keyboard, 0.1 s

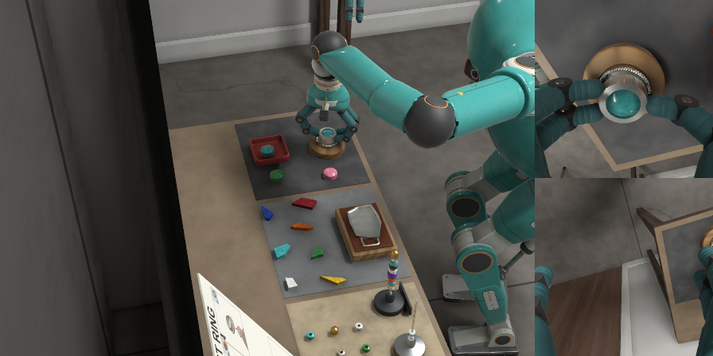R 172 1063 1726, 0 100 0, -5 0 -100, 126, tips 0 -75 146, 12 74 147, -12 74 147. L 109 1273 1495, 1 100 0, -97 1 22, 33, tips 0 26 129, 12 -24 130, -12 -24 130. Camera 1305, -1 68 73, 100 2 0

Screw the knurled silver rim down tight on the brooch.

L> e12 x15
